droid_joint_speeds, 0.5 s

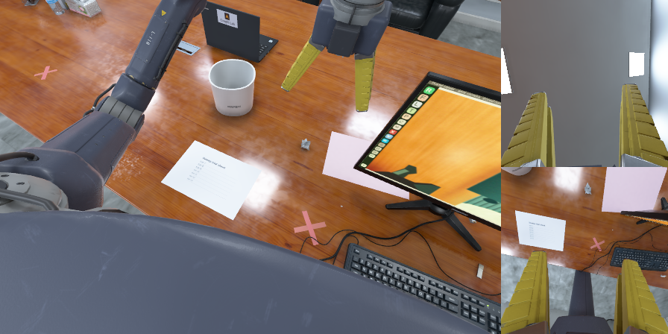R joints 98 17 -78 114 -121 125 -121, 447 0 419, 0 0 -100, -7 -100 0, 110. L joints 47 32 -20 92 28 100 50, 538 461 670, -35 37 86, -87 22 -45, 110. Camera 84 22 718, 48 17 -86, 33 -94 0

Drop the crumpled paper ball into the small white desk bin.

[0.00, 0.00, 0.00, 0.00, 0.00, 0.00, 0.00, 0.00, -0.09, 0.56, -0.50, 0.20, 0.22, -0.14, 0.53, 0.00]
